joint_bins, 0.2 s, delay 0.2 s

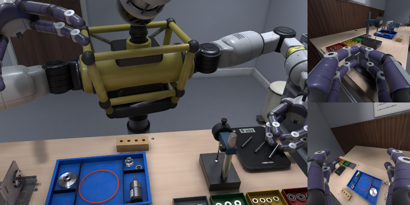R joints 103 71 -24 139 -83 84 -26, 460 -330 450, 86 44 -27, 38 -89 -24, 202, tips 29 -117 235, 29 116 235, -29 116 235, -29 -116 235. L joints 83 104 -87 129 -14 34 -174, 551 406 65, 50 -84 -20, -86 -51 0, 0, tips 29 12 233, 29 -11 233, -29 -16 234, -29 15 235. Torso joints 354. Camera 1098 -220 686, -80 23 -55, 27 96 0

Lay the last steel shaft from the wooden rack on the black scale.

128 128 128 128 128 128 128 255 128 128 128 128 128 128 128 128 128 128 128 128 128 128 128 128 128 128 128 20 128 128 128 128 128 128 128 128 128 128 130 129 128
